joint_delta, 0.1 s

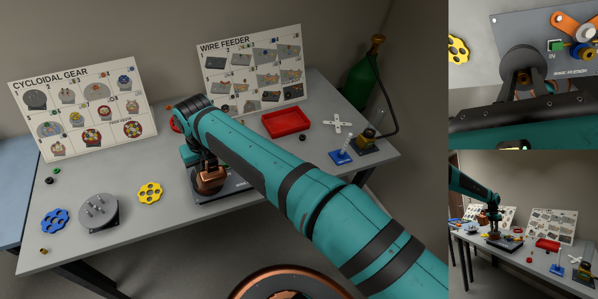R joints -24 -14 117 0 77 -168, 471 179 108, 0 0 -100, 19 -98 0, 32. Camera 16 186 734, 64 -10 -76, -22 -97 -6

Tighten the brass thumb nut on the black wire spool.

R500500500500500500468
